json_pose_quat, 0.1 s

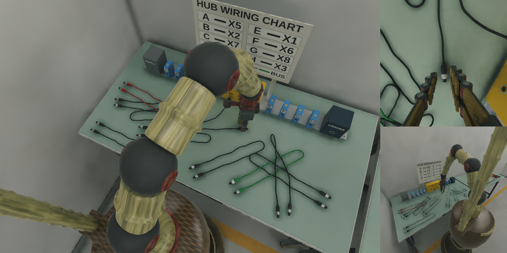R 602 -103 900, -1 0 -100, 93 37 -1, 28. Base. Camera 76 -202 1923, 37 27 -89, 44 -89 -9
{"arm": {"position": [0.602, -0.103, 0.900], "rotation": [0.003, -0.560, -0.828, 0.003], "gripper": 0.028}, "base": [0.000, 0.000, 0.000]}

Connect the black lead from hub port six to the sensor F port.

{"arm": {"position": [0.600, -0.094, 0.876], "rotation": [0.001, -0.554, -0.833, 0.002]}}
